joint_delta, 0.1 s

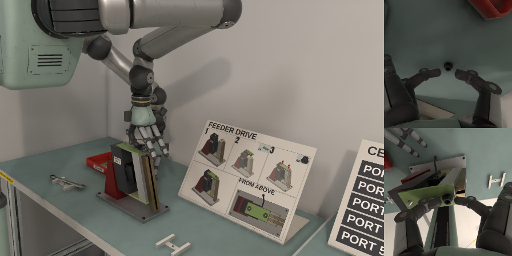R joints 97 22 -119 128 -65 -11 -76, 347 -94 210, 0 0 -100, -3 -100 0, 23, tips 0 -21 129, 23 103 129, 0 19 131, -23 102 129. L joints 74 5 -123 62 -52 2 7, 534 53 24, -2 -1 -100, 82 58 -2, 24, tips 0 22 129, 23 -102 129, 0 -20 131, -23 -102 129. Torso joints 864. Base. Camera -307 -938 598, 70 66 -28, 70 -71 6

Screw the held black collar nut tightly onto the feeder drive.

R516493484502517506248500t500501500i500499500m500500500r500500500 L501501500502499500501499t500500500i500500500m500500500r500500500 B500500500
